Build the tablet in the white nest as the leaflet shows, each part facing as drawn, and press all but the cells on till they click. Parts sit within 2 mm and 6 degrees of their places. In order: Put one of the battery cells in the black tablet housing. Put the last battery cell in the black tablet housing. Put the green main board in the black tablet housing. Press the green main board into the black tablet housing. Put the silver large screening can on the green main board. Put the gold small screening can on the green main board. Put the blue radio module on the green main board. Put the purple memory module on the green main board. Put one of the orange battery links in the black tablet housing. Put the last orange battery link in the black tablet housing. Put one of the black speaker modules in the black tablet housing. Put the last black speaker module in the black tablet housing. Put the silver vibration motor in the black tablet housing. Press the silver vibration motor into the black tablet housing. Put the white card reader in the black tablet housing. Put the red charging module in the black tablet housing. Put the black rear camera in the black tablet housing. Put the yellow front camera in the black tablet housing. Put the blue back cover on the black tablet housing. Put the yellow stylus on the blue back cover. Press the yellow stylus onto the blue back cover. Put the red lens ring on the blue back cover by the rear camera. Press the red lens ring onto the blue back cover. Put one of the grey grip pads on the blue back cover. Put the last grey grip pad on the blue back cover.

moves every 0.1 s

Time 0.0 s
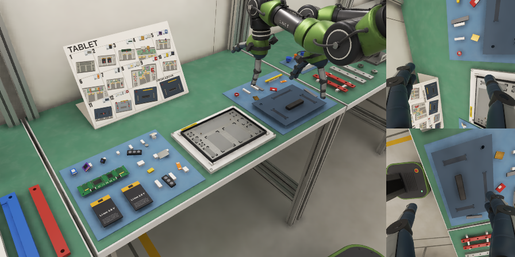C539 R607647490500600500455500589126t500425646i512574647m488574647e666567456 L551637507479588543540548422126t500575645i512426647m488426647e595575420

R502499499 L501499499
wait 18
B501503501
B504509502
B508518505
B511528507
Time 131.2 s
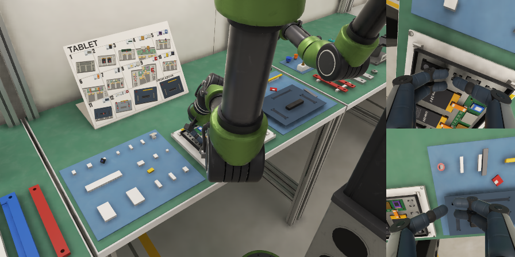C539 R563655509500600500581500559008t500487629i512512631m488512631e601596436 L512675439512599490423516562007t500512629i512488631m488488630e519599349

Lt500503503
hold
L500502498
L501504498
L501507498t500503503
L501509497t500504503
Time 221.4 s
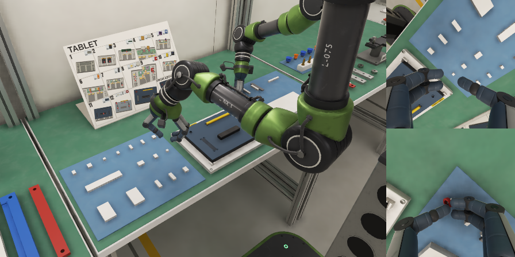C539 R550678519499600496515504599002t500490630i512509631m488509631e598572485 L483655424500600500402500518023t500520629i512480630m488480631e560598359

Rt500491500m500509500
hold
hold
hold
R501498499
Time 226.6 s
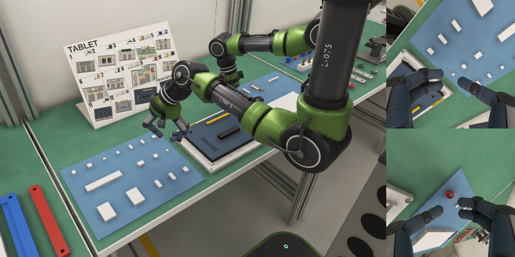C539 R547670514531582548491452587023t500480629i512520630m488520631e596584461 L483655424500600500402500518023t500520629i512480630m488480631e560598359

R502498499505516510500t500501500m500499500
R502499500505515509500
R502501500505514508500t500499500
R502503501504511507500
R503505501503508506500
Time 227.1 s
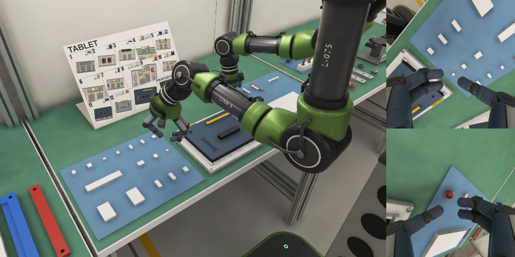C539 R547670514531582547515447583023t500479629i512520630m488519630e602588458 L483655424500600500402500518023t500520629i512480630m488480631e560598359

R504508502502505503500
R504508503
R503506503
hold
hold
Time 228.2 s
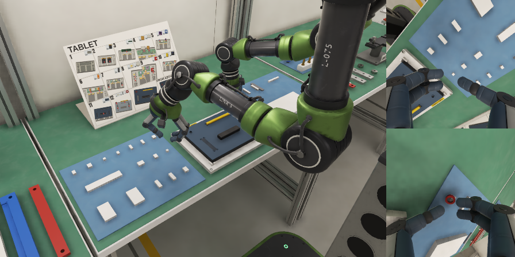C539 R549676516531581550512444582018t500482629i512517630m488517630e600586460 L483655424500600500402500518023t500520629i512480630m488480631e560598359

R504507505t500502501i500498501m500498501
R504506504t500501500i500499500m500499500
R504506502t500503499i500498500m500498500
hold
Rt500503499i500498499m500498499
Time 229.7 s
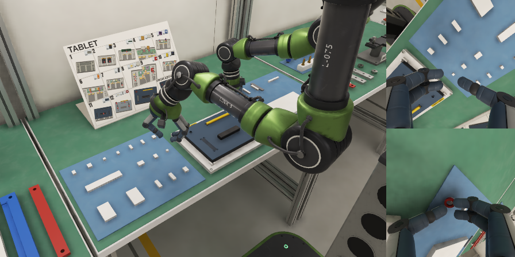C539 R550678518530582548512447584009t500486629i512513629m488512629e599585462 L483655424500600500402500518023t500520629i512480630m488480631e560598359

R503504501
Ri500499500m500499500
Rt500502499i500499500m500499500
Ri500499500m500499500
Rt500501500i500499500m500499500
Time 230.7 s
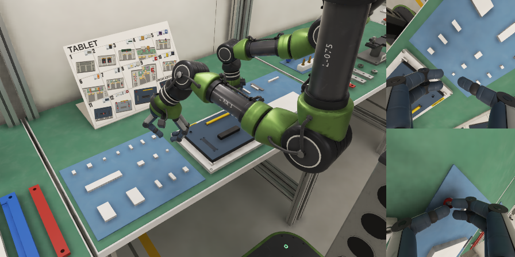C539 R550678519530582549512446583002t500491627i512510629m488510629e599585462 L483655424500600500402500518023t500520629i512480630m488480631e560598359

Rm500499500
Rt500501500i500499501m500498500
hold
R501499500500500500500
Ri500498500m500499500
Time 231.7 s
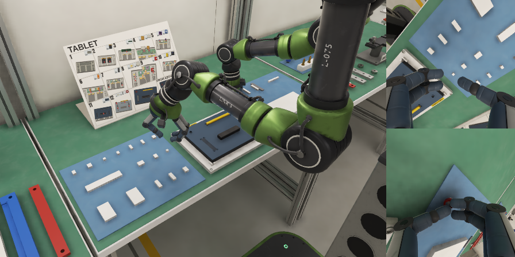C539 R550678519530582549512446583000t500492628i512508629m488508630e599586462 L483655424500600500402500518023t500520629i512480630m488480631e560598359

Rt500491502i500507502m500508501
Rt500491502i500508502
Rt500491502i500507502
Rt500492502
Rt500492502i500501500
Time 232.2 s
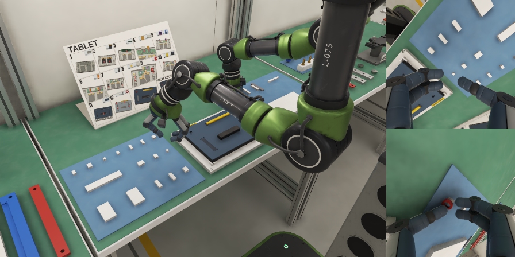C539 R550678519530582549512446583013t500486628i512517631m488515630e600585462 L483655424500600500402500518023t500520629i512480630m488480631e560598359

R500499497i500499500
R500495496502501499500t500493502
R499489494503503500500
R498482494503508504500t500498501
R497479494503514509500t500496500i500506500m500507500
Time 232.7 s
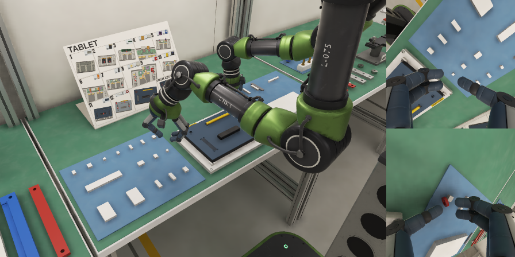C539 R549674517531582549517445582020t500478631i512516631m488515630e602587460 L482655424500600500402500517023t500520629i512480630m488480631e560599359

R497482495505521515500t500498499
R497488496506526519500i500506500
R497494497508529520500
R497497497510530520500
R496499497512530519500
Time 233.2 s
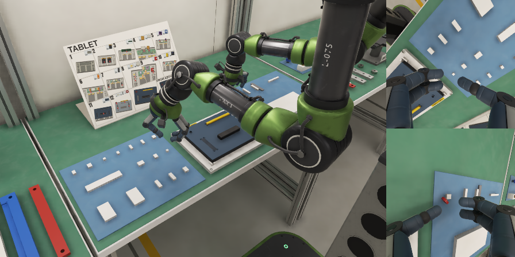C539 R547670516527584546561447560028t500476629i512522631m488522631e611593454 L483655424500600500402500518023t500520629i512480630m488480631e560598359

R496500497513529518500
R496500497514527516500
R498502498513523513500
R499504499511519510500
R500505501508513507500
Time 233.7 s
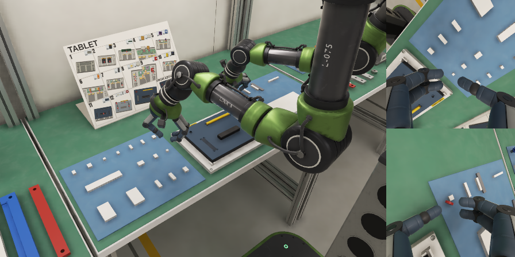C539 R546671515528581551586455524028t500476629i512522631m488522631e617595448 L483655424500600500402500518023t500520629i512480630m488480631e560598359

R502507502505507504500
R503508503
R503506502501501500500
R502502501
hold
hold
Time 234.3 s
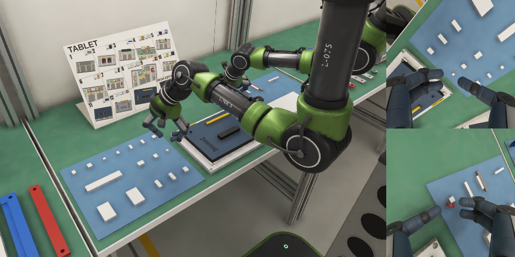C539 R546673516529580553588456518028t500476629i512522631m488522631e617595448 L483655424500600500402500518023t500520629i512480630m488480631e560598359

R499494497
R499490495500499500500
R500490495497494502500
R503493496493488503500i500501500m500501500
R506495498489480504500
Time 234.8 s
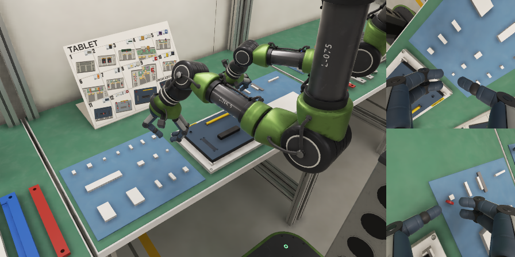C539 R546670515523583551587458528029t500476629i512522631m488522631e619596447 L482655424500600500402500518023t500520629i512480630m488480631e560598359

R507495499485473505500
R507496499483469505500
R507496500481467504500
R507498501481467502500
R506498501481467500500
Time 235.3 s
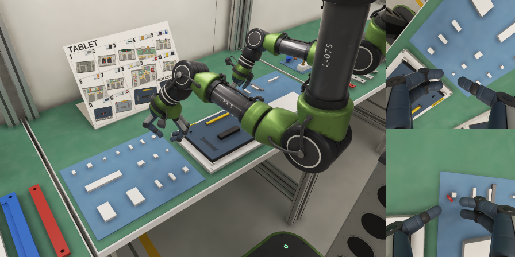C539 R549670514499594533565476572029t500476629i512523631m488523631e623596450 L483655424500600500402500518023t500520629i512480630m488480631e560598359

R506498501481468498500
R506498501481468496500
R506499500483470494500
R505500500485472493500
R504501500488478494500
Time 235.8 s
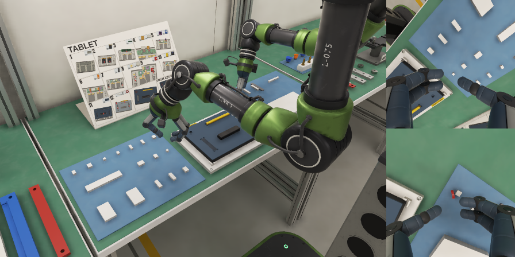C539 R551670514496600507525494597029t500476629i512523631m488523631e614591464 L483655424500600500402500518023t500520629i512480630m488480631e560598359

R503503500491483495500
R503505499494490496500
R502507499497495498500
hold
hold
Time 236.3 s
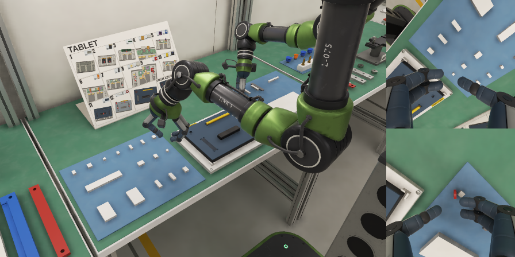C539 R551672514500600500513500599029t500476629i512523631m488523631e607585471 L483655424500600500402500518023t500520629i512480630m488480631e560598359

hold
hold
R501504500
R501509500501501500500
R501511500
R501510499
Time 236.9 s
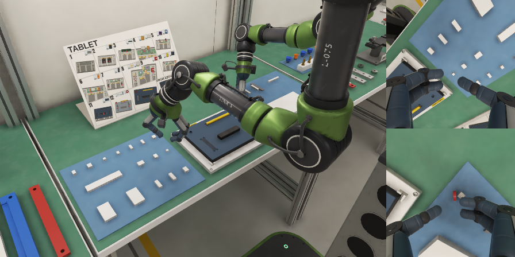C539 R551675514500600500514500599029t500476629i512523631m488523631e606584472 L483655424500600500402500518023t500520629i512480630m488480631e560598359

R500506497
R500503495
R500500494
R501500494
R501499494
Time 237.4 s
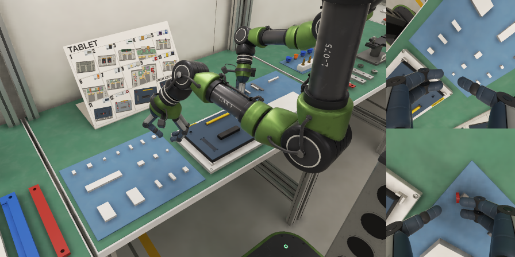C539 R551677513500600500514500599029t500476629i512523631m488523631e606585471 L483655424500600500402500518023t500520629i512480630m488480631e560598359

R500499495
R500499495
R500500495
hold
R500499496
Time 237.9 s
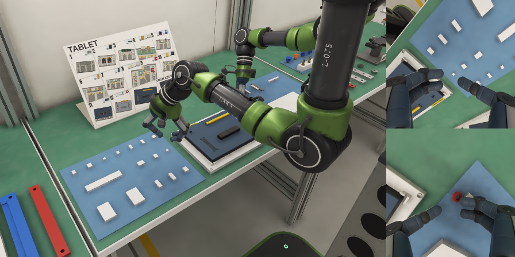C539 R551677511500600500514500599029t500476629i512523631m488523631e607586470 L483655424500600500402500518023t500520629i512480630m488480631e560598359

R501496497
R501492498
R501489499
R501487499
R501490499
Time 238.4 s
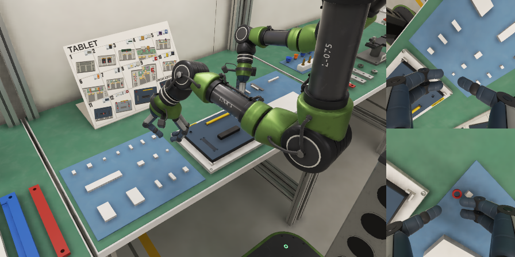C539 R551674510500600501514500599029t500476629i512523631m488523631e608587468 L483655424500600500402500518023t500520629i512480630m488480631e560598359

hold
hold
hold
R501494499
R501489499500501500500
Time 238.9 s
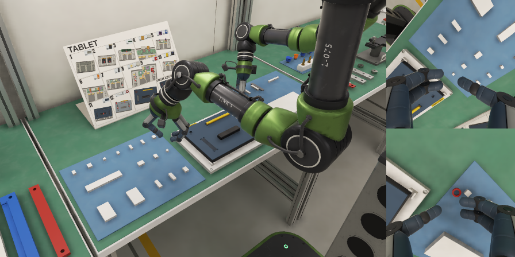C539 R551672510500600500514500599029t500476629i512523631m488523631e609587468 L483655424500600500402500518023t500520629i512480630m488480631e560598359

R500489500500507500500
R500493501499514500500t500501500i500499500
R499497502499523500500m500499500
R499499502499531500500
R499500502499535500500
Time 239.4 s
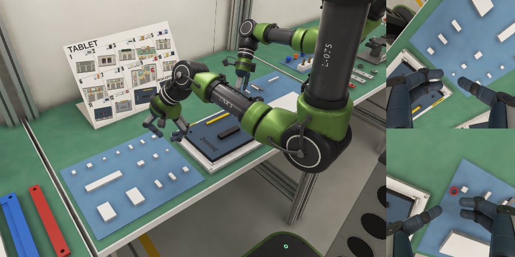C539 R550670511500600499542500591028t500477629i512522631m488522631e612589466 L483655424500600500402500518023t500520629i512480630m488480631e560598359

R499500501499537501500
R499499502500537501500
R499500502500538501500
R499500502500538501500
R499500502500537502500
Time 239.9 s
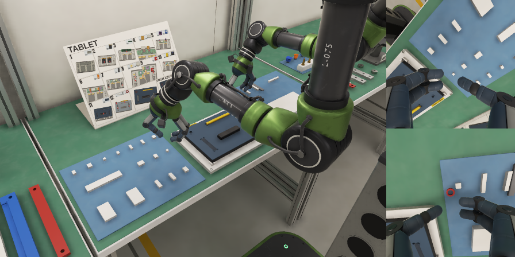C539 R549670512499600499584501555028t500477629i512522631m488522631e618593459 L483655424500600500402500518023t500520629i512480630m488480631e560598359

R499500502500535502500
R499501501500531502500
R499503501500526501500
R499506500500519501500
R500509500500512501500
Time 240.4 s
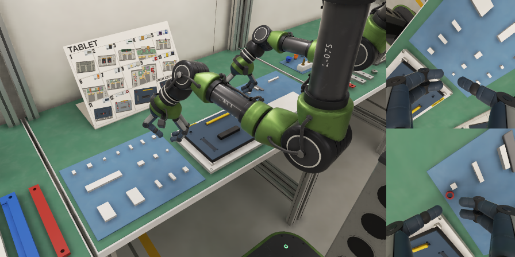C539 R549671513497600499598503518028t500477629i512522631m488522631e623596454 L483655424500600500402500518023t500520629i512480630m488480631e560598359

R500510499
R501507499
R501503499501500500500
R501501499
hold
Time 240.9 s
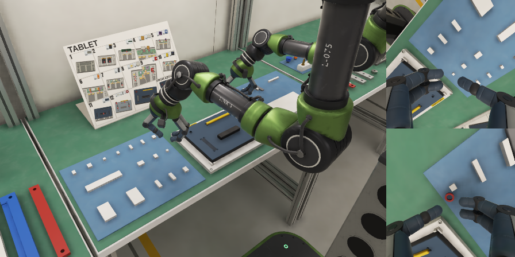C539 R549674513497600499599503515028t500477629i512522631m488522631e623596453 L483655424500600500402500518023t500520629i512480630m488480631e560598359

hold
R500506500t500501500i500499500
R499512500t500503499i500497499m500498499
R499515499t500501500i500499500m500499500
R500514499t500503499i500498499m500498499
R501510499t500502500i500498500m500497500
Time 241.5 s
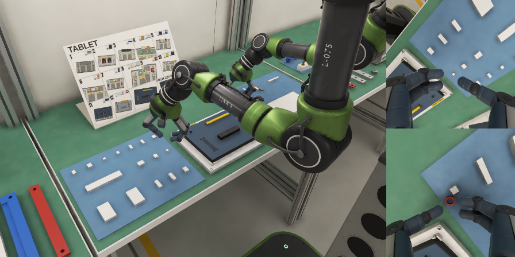C539 R548678513497600499599503515024t500479629i512520631m488521630e622595455 L483655424500600500402500518023t500520629i512480630m488480631e560598359

R502507500t500501500i500499500m500499500
R501503499t500503499i500497499m500498500
Rt500504501i500495501m500496501
hold
Rt500504501i500496501m500496501
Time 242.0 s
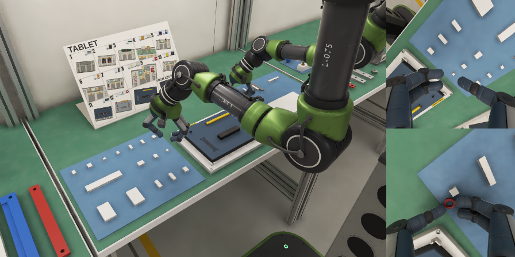C539 R548680513497600499599503515016t500484629i512516631m488517631e621595455 L483655424500600500402500518023t500520629i512480630m488480631e560598359

Rt500505500i500495500m500495500
Rt500505500i500494500m500495500
Rt500505500m500494500
Rt500500499i500499499m500495500
Rm500495500
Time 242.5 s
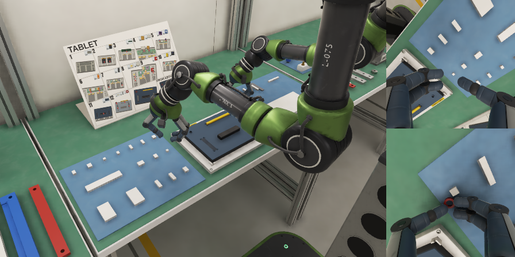C539 R548680513497600499599503515008t500487631i512513632m488510631e621595455 L483655424500600500402500518023t500520629i512480630m488480631e560598359

Rm500494500
Rt500503499i500497498m500499499
Rt500505498i500495498m500499498
R500497500
R501493500
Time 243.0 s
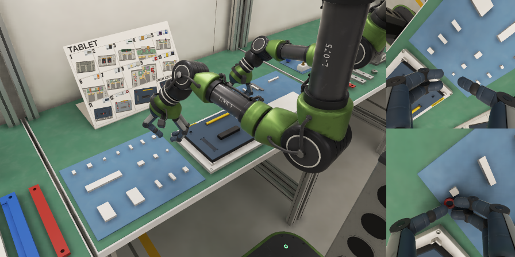C539 R548680513497600499599503515006t500487629i512514632m488506629e621595455 L483655424500600500402500518023t500520629i512480630m488480631e560598359

R497482494500498500500
R490467485500496500500i500494497
R480463472500494500500
R472470460500491500500
R465482452500489500500
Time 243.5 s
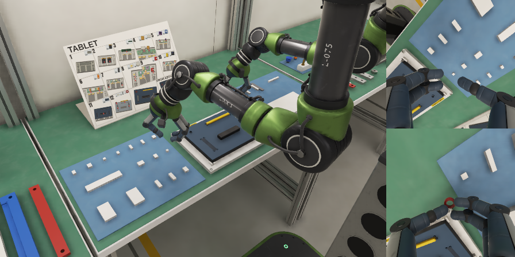C539 R542669505497600499598503521006t500487629i512514632m488506629e623596451 L483655424500600500402500518023t500520629i512480630m488480631e560598359

R462492448500488500500
R461497447500488500500
R461499447499488500500
R461499447499488501500
R461498447499488501500
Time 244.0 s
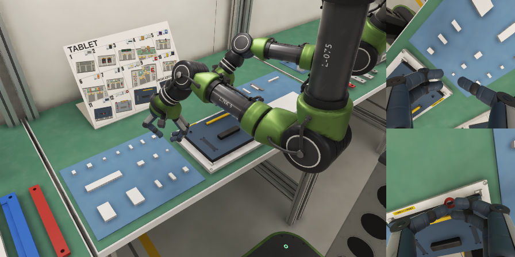C539 R525667483497600499592503538006t500487629i512514632m488506629e617595448 L483655424500600500402500518023t500520629i512480630m488480631e560598359

R462499447500488501500
R461499447500488501500
R463500449500489501500
R465500452499489500500
R471502459499491500500
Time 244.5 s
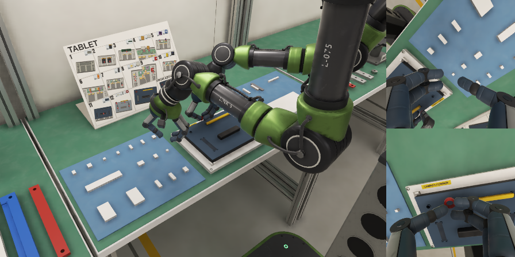C539 R509667461497600499584503554006t500487629i512514632m488506629e605592445 L483655424500600500402500518023t500520629i512480630m488480631e560598359

R477504468499493500500
R486508478500495501500
R493510489
R498510495
hold
